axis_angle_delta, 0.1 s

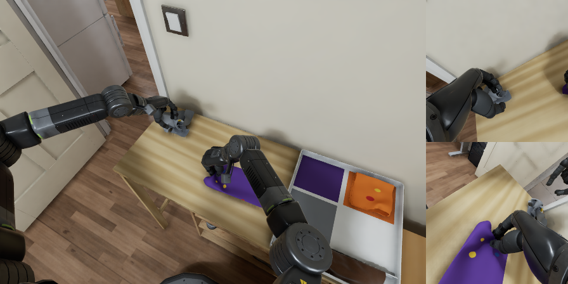R 524 96 858, 1 -4 -100, -9 99 -4, 1, tips 15 35 126, 24 51 126, 7 51 126, -10 40 60, -21 40 54. L 582 303 982, 7 -21 -97, -100 2 -8, 29, tips 15 -25 124, 23 -69 125, 7 -69 125, -10 -40 66, -21 -39 60. Base. Camera 182 -123 1613, 50 31 -81, 47 -88 -5

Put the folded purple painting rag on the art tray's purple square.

right position: 0.1 -1.0 1.5; rotation: 0.90 0.24 -0.35 0.7; gripper: 0.0; thumb: 0.1 1.9 -0.6; index: -0.2 -0.6 -0.3; middle: -0.1 -0.7 -0.4; ring: 0.0 0.1 -0.2; little: 0.0 0.1 -0.2
left position: 0.0 0.0 0.0; gripper: 2.9; thumb: 0.0 0.1 0.0; index: 0.1 0.0 0.0; middle: 0.0 0.0 0.0; ring: 0.0 0.0 0.0; little: 0.1 0.0 0.0
base: 0.0 0.0 0.0
